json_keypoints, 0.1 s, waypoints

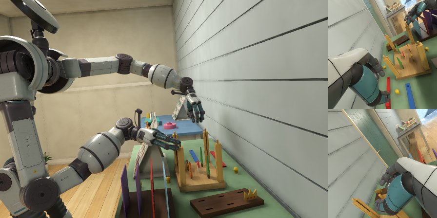R 630 -128 984, 93 1 -36, 2 -100 2, 42, tips 22 27 153, 30 89 155, 6 89 155. L 795 297 1003, 4 -13 -99, -30 94 -14, 44, tips 21 -25 153, 29 -90 154, 6 -90 154. Base. Camera 555 -1224 1252, 4 99 -11, 100 -5 -9
{"right": {"points": [518.1, -129.3, 1026.8, 629.6, -97.5, 983.0, 630.7, -159.3, 984.4], "thumb": [21.7, 27.1, 152.9], "index": [30.3, 89.3, 154.6], "middle": [5.9, 89.3, 154.7]}, "left": {"points": [790.9, 312.6, 1122.2, 785.5, 327.0, 998.9, 805.1, 266.4, 1007.7], "thumb": [21.2, -25.4, 153.0], "index": [29.5, -89.9, 154.3], "middle": [5.6, -90.3, 154.2]}, "base": [0.0, 0.0, 0.000]}

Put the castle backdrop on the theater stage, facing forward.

{"right": {"points": [510.2, -140.8, 1059.5, 617.8, -104.4, 1010.1, 622.7, -165.5, 1014.0], "thumb": [21.8, 26.9, 153.0], "index": [30.3, 89.4, 154.6], "middle": [5.9, 89.1, 154.9]}, "left": {"points": [790.5, 312.3, 1123.1, 785.2, 326.8, 999.9, 804.7, 266.2, 1008.7], "thumb": [21.3, -25.4, 153.0], "index": [29.4, -89.2, 154.4]}, "base": [-0.6, 0.3, 0.000]}
